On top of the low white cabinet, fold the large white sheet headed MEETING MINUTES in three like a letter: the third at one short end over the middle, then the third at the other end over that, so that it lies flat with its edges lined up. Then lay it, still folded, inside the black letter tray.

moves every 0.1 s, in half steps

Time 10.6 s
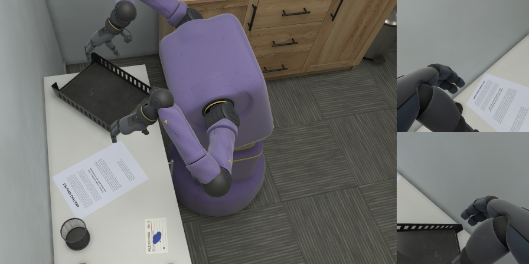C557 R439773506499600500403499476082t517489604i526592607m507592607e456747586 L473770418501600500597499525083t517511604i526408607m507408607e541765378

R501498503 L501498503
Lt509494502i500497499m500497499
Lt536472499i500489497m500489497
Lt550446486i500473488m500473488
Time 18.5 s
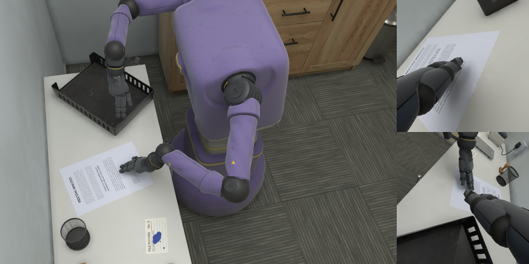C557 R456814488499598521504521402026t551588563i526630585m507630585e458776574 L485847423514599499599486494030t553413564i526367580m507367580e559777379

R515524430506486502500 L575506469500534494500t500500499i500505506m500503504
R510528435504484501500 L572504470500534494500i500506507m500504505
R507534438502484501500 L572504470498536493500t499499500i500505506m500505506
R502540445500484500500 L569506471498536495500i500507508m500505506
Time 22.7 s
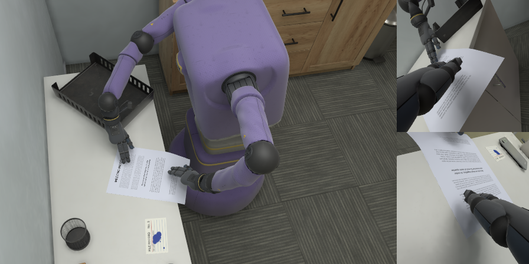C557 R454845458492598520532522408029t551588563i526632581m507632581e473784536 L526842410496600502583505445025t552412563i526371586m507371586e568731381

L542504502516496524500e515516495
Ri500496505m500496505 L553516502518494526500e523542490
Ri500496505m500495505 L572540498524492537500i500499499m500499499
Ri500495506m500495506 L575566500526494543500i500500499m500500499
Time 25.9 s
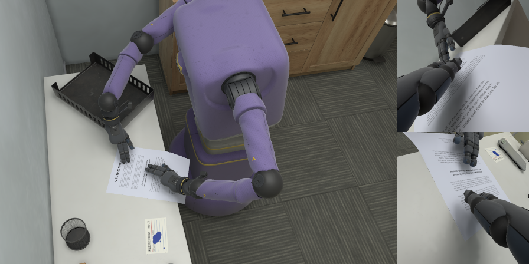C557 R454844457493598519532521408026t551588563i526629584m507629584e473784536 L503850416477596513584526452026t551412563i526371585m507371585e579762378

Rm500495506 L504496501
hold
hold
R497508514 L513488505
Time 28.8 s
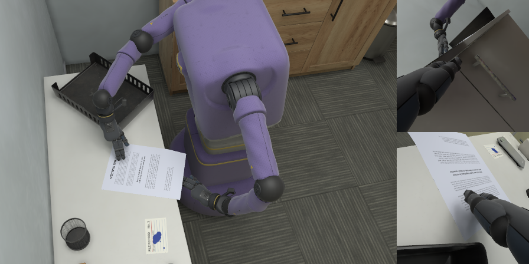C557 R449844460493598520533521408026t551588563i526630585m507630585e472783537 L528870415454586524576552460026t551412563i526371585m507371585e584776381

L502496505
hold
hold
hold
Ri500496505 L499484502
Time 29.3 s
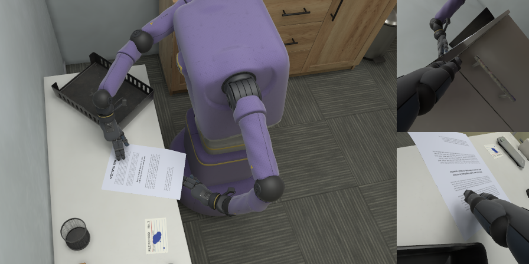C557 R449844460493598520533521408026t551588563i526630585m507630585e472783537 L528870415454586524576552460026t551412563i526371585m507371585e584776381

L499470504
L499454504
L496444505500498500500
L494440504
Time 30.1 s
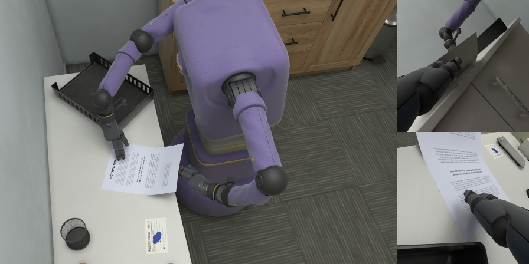C557 R449844460493598520533521408026t551588563i526630584m507630584e472783537 L525851416454586523576551460026t551412563i526371585m507371585e581756378

L460452504
L455458506497500497500
L452466507498500495500
L448476505496500494500
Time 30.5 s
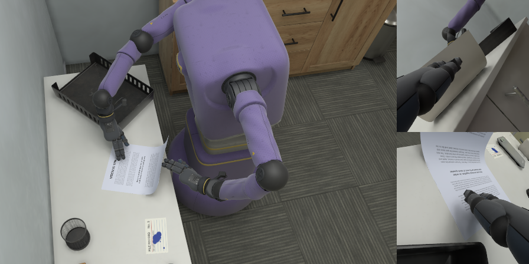C557 R449844460493598520533521408026t551588563i526630584m507630584e472783537 L515841417458588522578548459026t551412563i526371585m507371585e579750378

Ri500495506 L447484505497500492500
L448494507495500490500
Rm500495506 L450504506494500489500
L464520505494500489500
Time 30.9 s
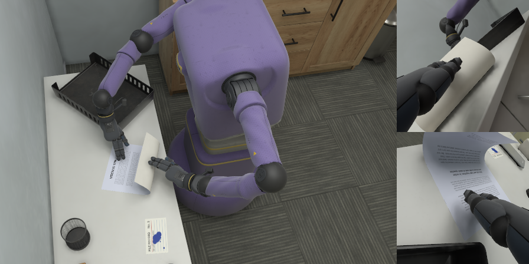C557 R449844460493598520533521408026t551588563i526630585m507630585e472783537 L504840418464591519581541458026t551412563i526371585m507371585e579754378

L480534503492500488500
L494536500492500488500
Ri500495505 L502530501492500488500
L504520500494500489500
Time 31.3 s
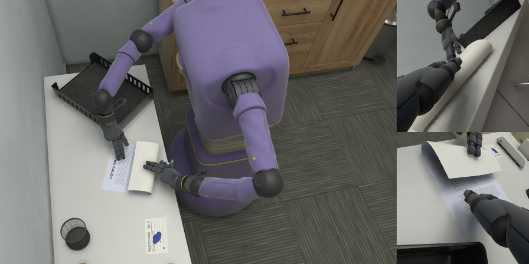C557 R449844460493598519533521408026t551588563i526630585m507630585e472783537 L501848417473595514584531456026t551412563i526371585m507371585e579762378

L504512501495500491500
L501504503
hold
Rm500495505 L501498503
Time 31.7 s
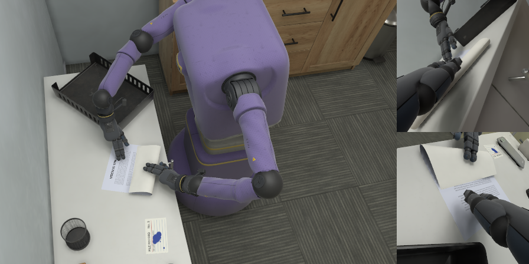C557 R449844460493598519533521408026t551588563i526630585m507630585e472783537 L502850417477596512585527455026t551412563i526371585m507371585e579763378

hold
hold
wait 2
R498498510i500496505 L500496506
R498488510 L499496508
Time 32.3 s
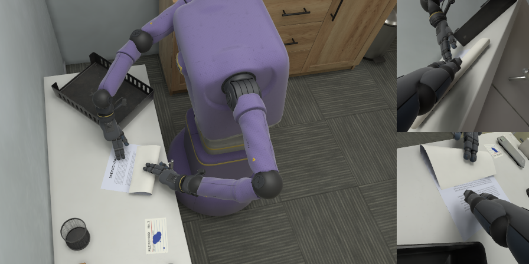C557 R449844461493598521532522408024t551588563i526628586m507628586e472783537 L501850417476596512585527455026t551412563i526371585m507371585e579764378

R501470509
R507454505506500502500m500498502 L502498507
R524444499506498502500i500503497m500502498
R543444495509496504500i500504496m500504496
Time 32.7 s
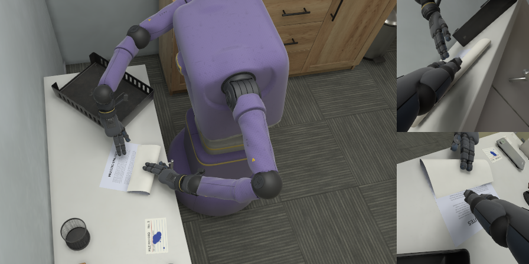C557 R452834461491597524533526409023t551588563i526627588m507627588e470780539 L501850418476596512585527455026t551412563i526371585m507371585e579764378

R559458493511494504500
R563478493511494504500i500502498m500502498e506482485
R554506493508494501500e512496481
R541526495506494500500i500501499m500501499
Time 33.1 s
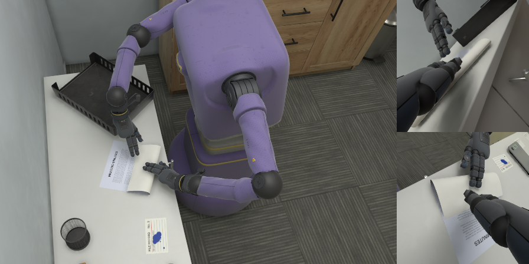C557 R463832459487594531536533413026t551588563i526630585m507630585e470776537 L501850418476596512585527455026t551412563i526371585m507371585e579764378

R527538498504496501500
R511536500
R504528501
R501516503
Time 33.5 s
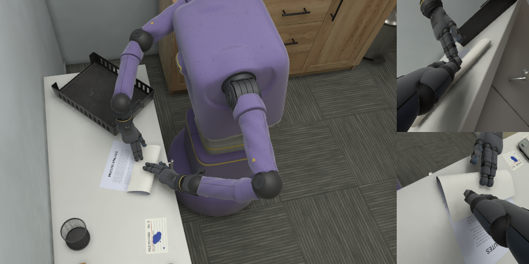C557 R465840458486594532537535414026t551588563i526630584m507630584e473780535 L501850418476596512585527455026t551412563i526371585m507371585e579764378

hold
R501500503i500499500m500499500
hold
hold
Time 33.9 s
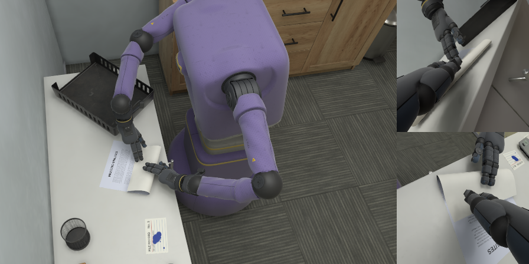C557 R465840459486594532537535414026t551588563i526629584m507629584e473781535 L501850418476596512585527455026t551412563i526371585m507371585e579764378

hold
Ri500500501m500500501
L506484502499500497500
Ri500501500m500501500 L513462499497502492500
L519458490493504491500
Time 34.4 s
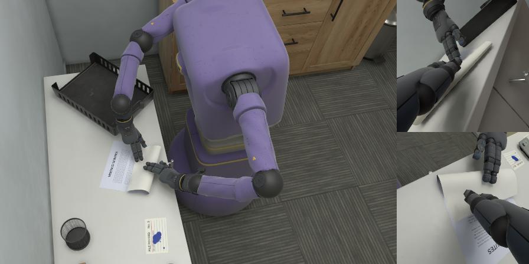C557 R465840458486594532537535414026t551588563i526630585m507630585e473781535 L502847417479597512586524454026t551412563i526371585m507371585e579760378

Re501500496 L520474487492504493500e484446498
L518492492496508494500e469456496
L515498500497510492500e462466498
L514496497497510492500e463470501
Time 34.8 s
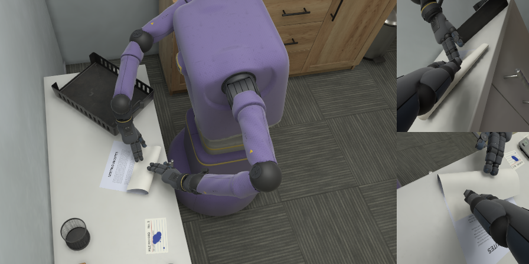C557 R465840458486594532537535414026t551588563i526630584m507630584e473781535 L505844414484598509585518450026t551412563i526371585m507371585e574749378

L515496495496508494500e465468501
L512510496498506495500e475490499
L508528501e489526496
L506538502e498544495
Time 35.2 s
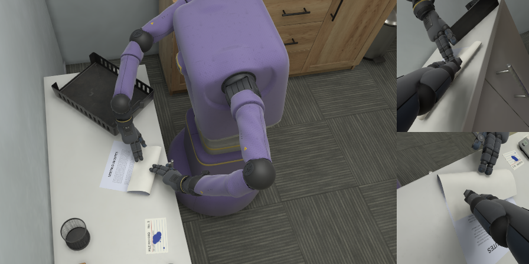C557 R465840459486594532537535414026t551588563i526630584m507630584e473780535 L507846413489599507582513445026t551412563i526371585m507371585e570748377

Re498506499 L504538501e500544496
Re503502499 L502524501e499528497
L504506500e497510501
Re507496494 L504484500e493482502
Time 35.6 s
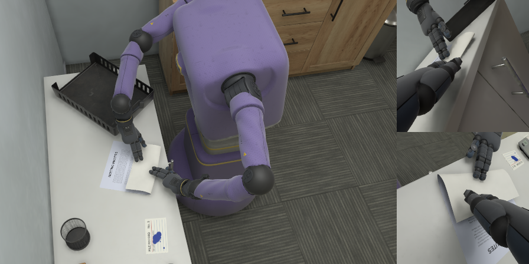C557 R465840459486594532537535414026t551588563i526630584m507630584e472781535 L507853414488599508582515445028t551412563i526368582m507368582e571754377

Re504500495 L504460501e490456503
L503454510498500499500
L506470522
L509484532
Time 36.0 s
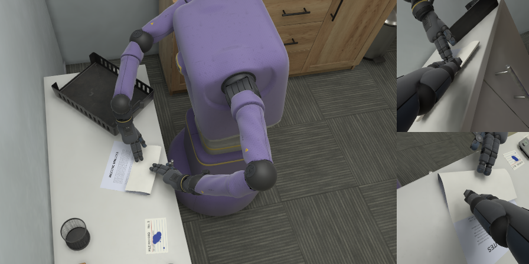C557 R465840459486594532537535414026t551588563i526630584m507630584e473781535 L508846415489599507582514445026t551412563i526371585m507371585e572749378

L508488535
L507488537
L509492542500502500500
L509500547
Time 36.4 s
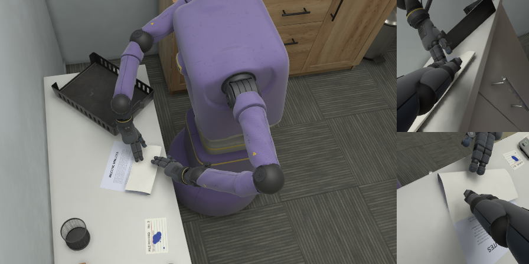C557 R465840458486594532537535414026t551588563i526630584m507630584e473781535 L509845422489599507582513445026t551412563i526371585m507371585e579755378

L510508551
L510512551
L508524535
L505540515
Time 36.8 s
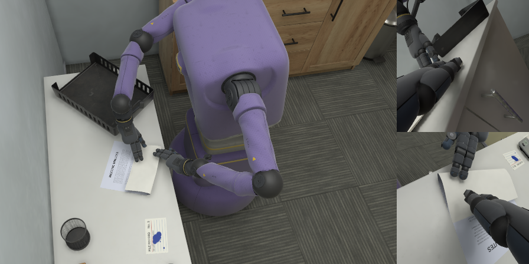C557 R465840459486594532537535414026t551588563i526630584m507630584e473781535 L510848431489599507582513445026t551412563i526371585m507371585e579764378

L505534504
hold
L504482500
L504456500
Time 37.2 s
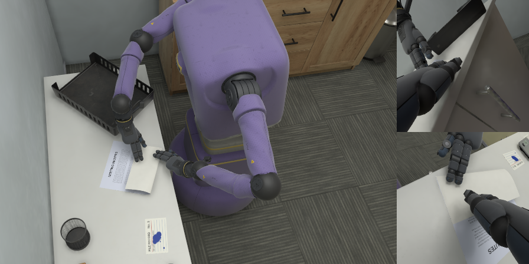C557 R465840459486594532537535414026t551588563i526630584m507630584e473781535 L510852431488599508582514445026t551412563i526370584m507370584e579766379

L502456490
L501476477
L499490470
L499494470
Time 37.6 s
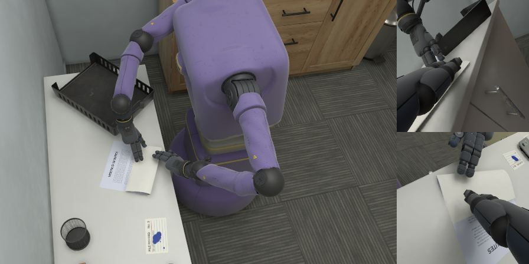C557 R465840458486594532537535414026t551588563i526630584m507630584e473781535 L509846427489599507582513445026t551412563i526371585m507371585e579759378

L499492470
L500490468
L501492466500498500500
L498496463
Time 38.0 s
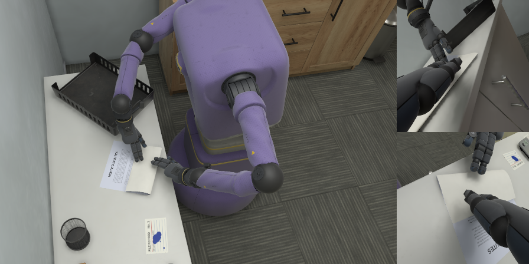C557 R465840458486594532537535414026t551588563i526630584m507630584e473781535 L509845419489599508582513445026t551412563i526371585m507371585e576751378

L496496462e446452500
L498496463
L498496461
L498500452
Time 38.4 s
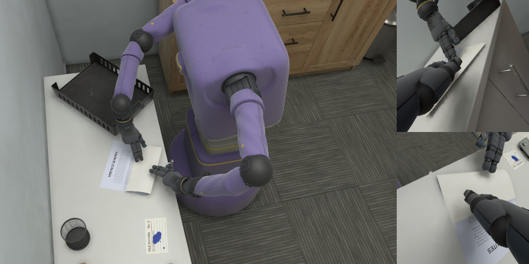C557 R465840459486594532537535414026t551588563i526630584m507630584e473781535 L507845410489599508582514445026t551412563i526371585m507371585e566742378

L492508428
L491518415
L494534444
L501542481
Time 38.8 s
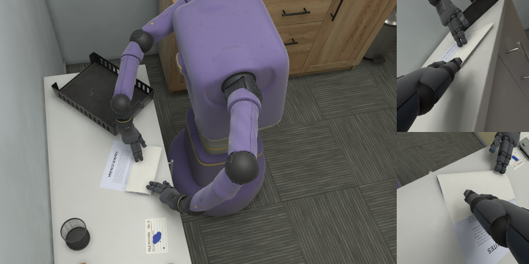C557 R465840458486594532537535414026t551588563i526630584m507630584e473781535 L505849396489599508582514445026t551412563i526371585m507371585e556742379

L504528500
L504502501
L502474501
L502450501
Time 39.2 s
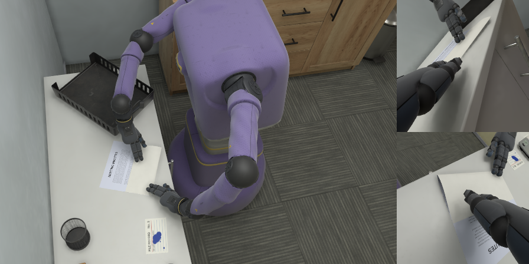C557 R465840458486594532537535414026t551588563i526630584m507630584e473781535 L505851395488599508582514445026t551412563i526370584m507370584e557744378

L499442497
L500454494e481454514
L501474496
hold
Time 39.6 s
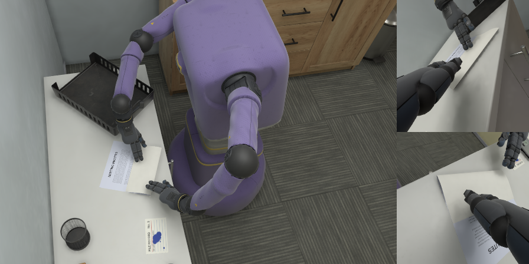C557 R465840459486594532537535414026t551588563i526630584m507630584e473781535 L505842394489599508582514445026t551412563i526371585m507371585e555735381

L502496501
hold
hold
hold
R501488503 L498482521494488489500
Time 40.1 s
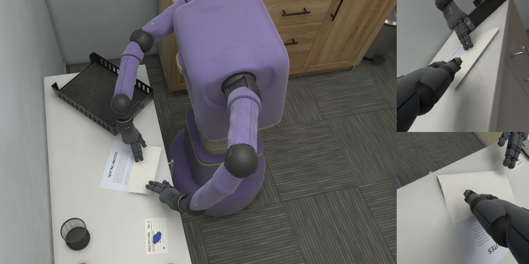C557 R465840458486594532537535414026t551588563i526630584m507630584e473781535 L505842394489599508582514445026t551412563i526371585m507371585e555734381

R503478503 L495470539487476478500
R502474505 L496468548486472475500
R503478503 L496474548490474477500
R502480501 L494476549492474477500e569548482
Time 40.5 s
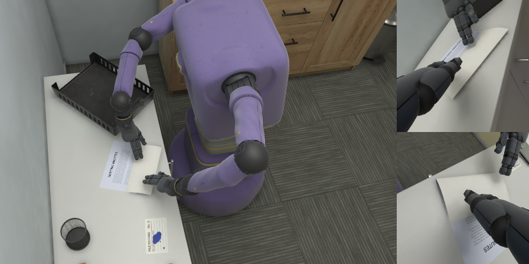C557 R465836459486594532537535414026t551588563i526630584m507630584e472779536 L504837402505600499592495462026t551412563i526371585m507371585e563732381

R502478501 L494476547491474479500e545556485
R500478504 L492478546491474479500e506542490
R498480510 L489482545493472480500e477532493
R494484515 L488488547497470481500e449510497
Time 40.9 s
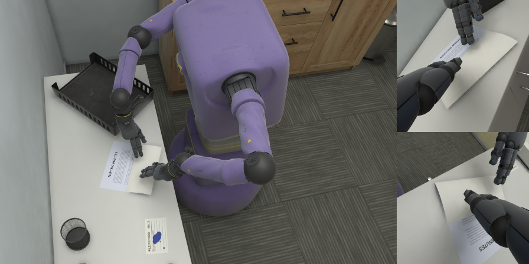C557 R465832459486594532537535414026t551588563i526630584m507630584e470777536 L502833412521598496596479481026t551412563i526371585m507371585e568741379

R492482514 L485488548498470482500e422484508
R492480514 L484486552498470482500e408470515
R493484517 L483488554500468483500e404472525
R479476537 L476498561501462481500e387476535
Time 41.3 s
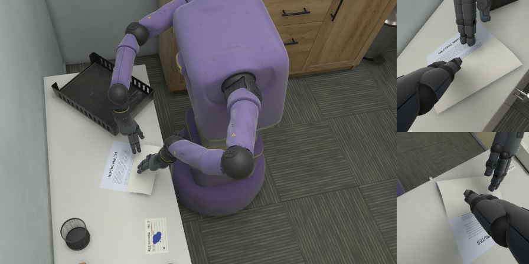C557 R463830461486594531537534414026t551588563i526630584m507630584e468776539 L499831421533595500595467501026t551412563i526371585m507371585e550736381

R462470563 L469512567502458477500e378490542
R456468569 L475528552502470484500
R465476557 L491540522500488494500
R482486534e487490527 L503536503
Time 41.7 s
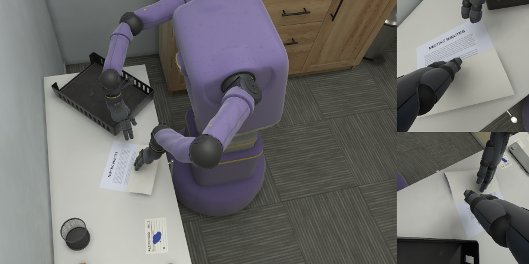C557 R455824473486594531537534414026t551588563i526630584m507630584e462774551 L494835433543590510587456522026t551412563i526371585m507371585e531737387

R495492513 L503522499
R500496504 L506512490500512500500
L510510476501526498500
L511508461501544496500
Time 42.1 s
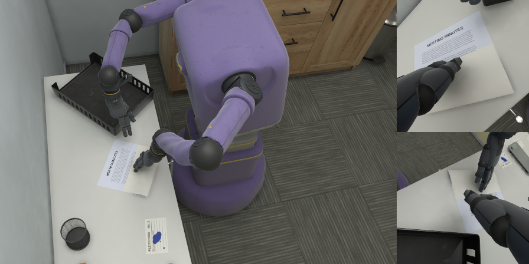C557 R454823476486594531537534414026t551588563i526630584m507630584e461773553 L494839431541591506590459514027t551412563i526369583m507369583e532739386

L512506449500560494500
L509506445500564494500
L504504446498562493500i500502503m500502503
L500504451498558495500i500503504m500503504
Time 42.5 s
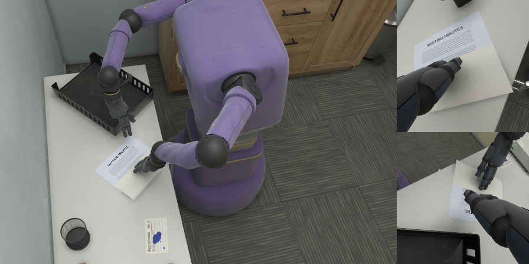C557 R454823476486594532537535414026t551588563i526630584m507630584e461773553 L495839421540591490588459479028t551412563i526368582m507368582e535733387

L498504456498554495500i500504505m500504505
L496504462498550495500i500504505m500504505
L493504463496552494500i500504505m500504505
L489504461496556494500i500505506m500505506
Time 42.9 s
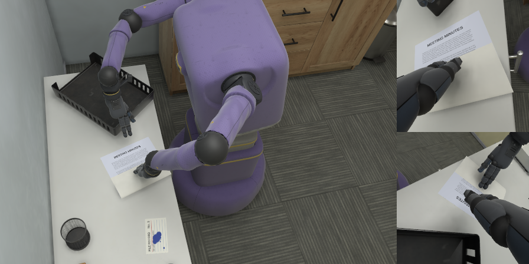C557 R454823476486594532537534414026t551588563i526630584m507630584e461773553 L492839411532591473571458443028t551412563i526368582m507368582e535732387

L484504464496562494500
L479506466496566494500
L477506472493570495500i500505506m500505506
L475506477493572495500i500505506m500505506
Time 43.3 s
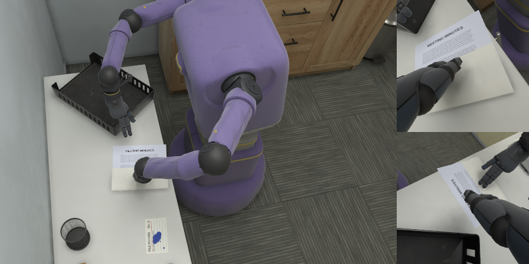C557 R454823476486594532537535414026t551588563i526630584m507630584e461773553 L485839405515591462537459417027t551412563i526369583m507369583e537740384

L472506485493572495500i500506506m500506506
L471506493493572495500
L470508499493572497500i500505505m500505505
L472508506492572499500
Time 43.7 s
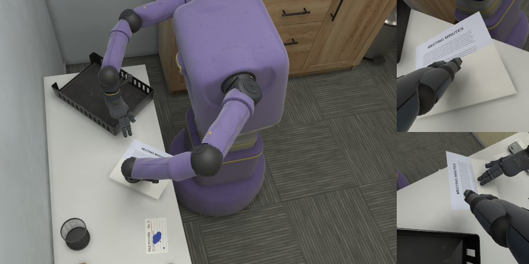C557 R454823476486594532537535414026t551588563i526630584m507630584e461773553 L478839403497591459497459409025t551412563i526372586m507372586e531745385

L475508514490572498500i500503504m500503504
L477508521490572498500
L480510529491574501500i500502503m500502503
L486510535491572501500i500502502m500502502
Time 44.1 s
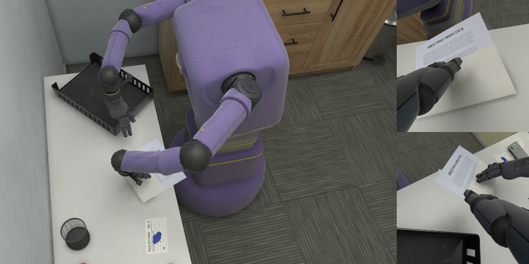C557 R454823476486594532537535414026t551588563i526630584m507630584e461773553 L470839409475591468447459425024t551412563i526372587m507372587e523747389

L491510539490572503500i500501502m500501502
L496510543492572503500i500501501m500501501
L503510542494566504500i500501501m500501501
L506510535493552506500i500501501m500501501
